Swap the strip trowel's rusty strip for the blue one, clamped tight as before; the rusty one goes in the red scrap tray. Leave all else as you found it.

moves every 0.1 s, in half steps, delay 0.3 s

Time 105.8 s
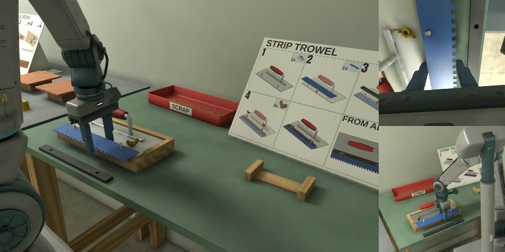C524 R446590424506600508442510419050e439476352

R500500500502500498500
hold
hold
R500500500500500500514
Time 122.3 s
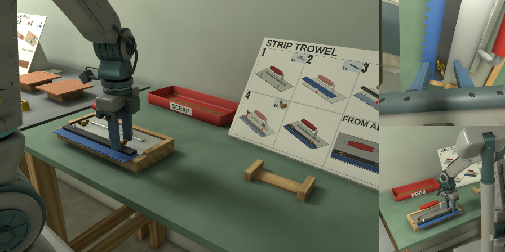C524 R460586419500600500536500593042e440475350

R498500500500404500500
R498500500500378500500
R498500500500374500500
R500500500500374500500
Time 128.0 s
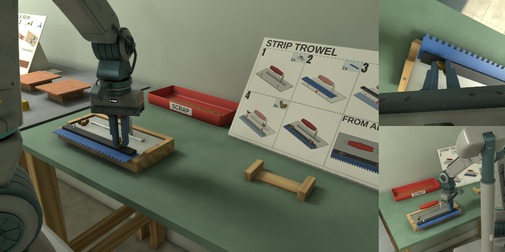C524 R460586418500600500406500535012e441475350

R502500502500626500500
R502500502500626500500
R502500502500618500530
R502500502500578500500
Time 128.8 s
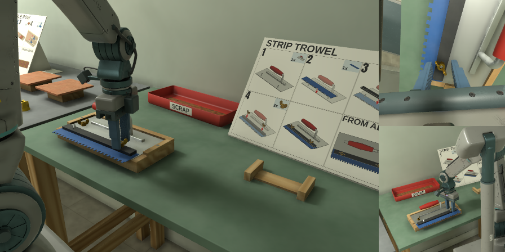C524 R460586419500600500536500593042e440475350

R498500500500404500500
R500500500500378500500
R500500500500374500500
R500500500500374500500
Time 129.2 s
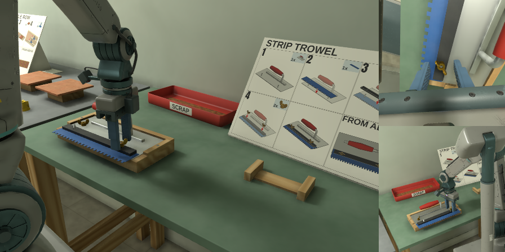C524 R460586419500600500514500599042e440475350

R500500500500374500500
R500500500500374500500
R502500500500374500500
R500500500500372500500
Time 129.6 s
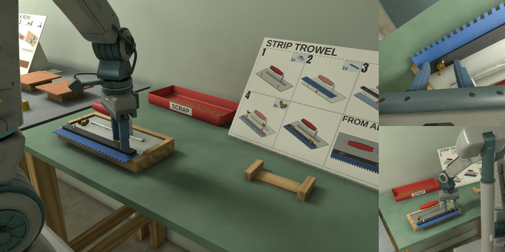C524 R460586419500600500432500573042e441475350

R500500498500372500500
R500500498500374500500
R500500498500374500500
R500500500500374500500e509502496
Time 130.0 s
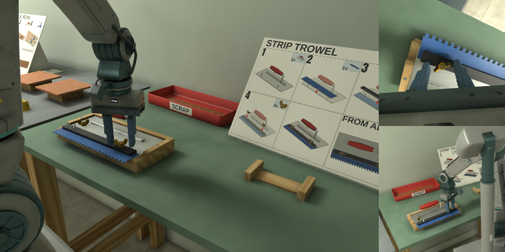C524 R460586419500600500400500492042e441475350

R500500500500390500465
R502500500500474500500
R498500500500564500500
R500498500500616500500
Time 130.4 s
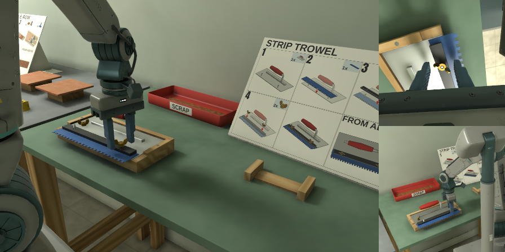C524 R460586418500600500443500418042e442476349

R500498500500628500500
R500498500500628500500
R500498502500626500500
R500498502500626500500
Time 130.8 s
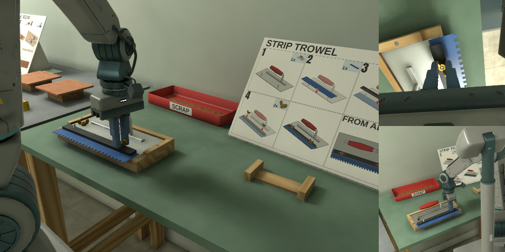C524 R460586418500600499414499449012e441476349

R500498502500628498500
R500498502500628498500
R502498502500626500500
R502498500500626500500
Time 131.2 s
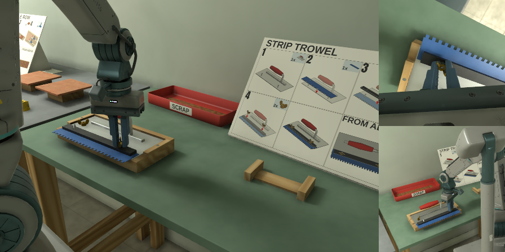C524 R460586418499600500406500535012e441476349

R502500500500626500500
R502498500500626498500
R502498500500618498530
R502498500500578500500
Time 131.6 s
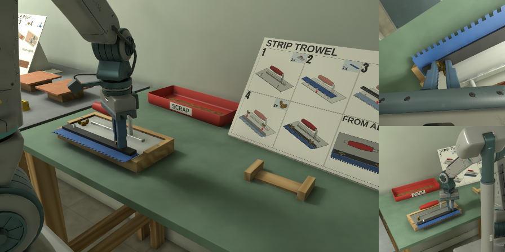C524 R459586418500600500469500595012e440476350

R502498500500532500500
hold
hold
hold
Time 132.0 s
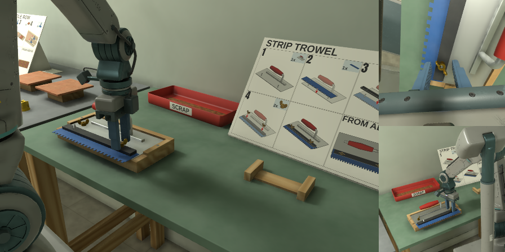C524 R460586418500600500535500594042e440476350

R498500500500450500500
R498500500500400500500
R498500500500376500500
R500500500500374500500
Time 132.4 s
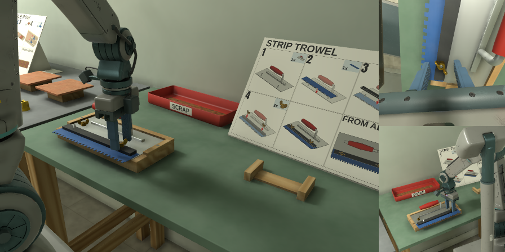C524 R460586418500600500525500597042e440476350

R500500500500372500500
R500500500500374500500
R500500500500374500500
R500500500500374500500
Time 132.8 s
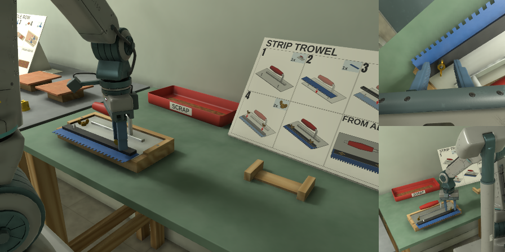C524 R460586418500600500440500580042e440476350

R500500500500374500500
R502502500500374500500
R502500500500372500500e512500500
R500500500500372500500
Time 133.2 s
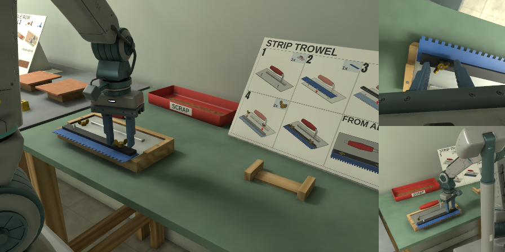C524 R460586418500600500400500504042e440476350

R500500498500374500500
R498500500500390500465
R502500500500474500500
R502498500500564500500
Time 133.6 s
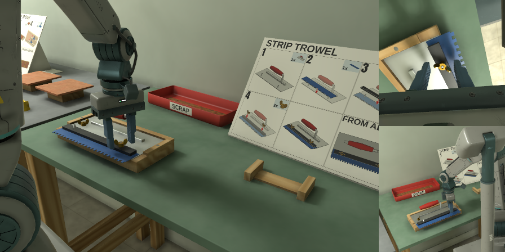C524 R460586418500600500435500424042e442476349

R502498500500616500500
R500498500500628500500
R500500500500628500500
R500500500500628500500
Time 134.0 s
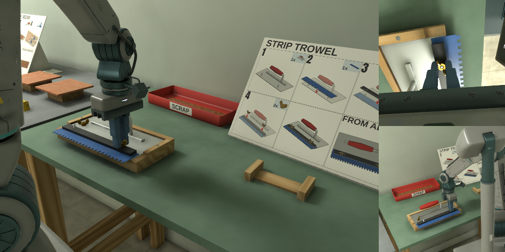C524 R460586418500600500421499439012e442476349

R500500500500628500500
R500500500498626500500
R500500500500626500500
R500500500500626500500
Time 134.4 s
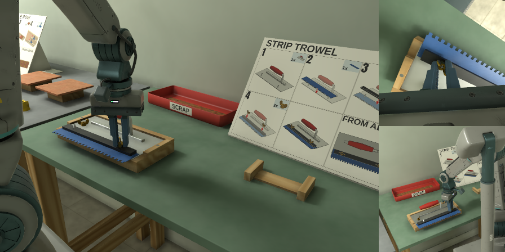C524 R460586418500600500403500525012e441475350

R500500500500628500500
R498500500500628500500
R498498500500626500500
R500498500500618500530
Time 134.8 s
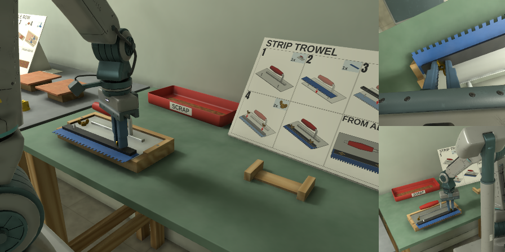C524 R460586418500600500459500591012e441475350

R500498502500576500500
R500498502500532500500
R500500500
R500500498500492500500
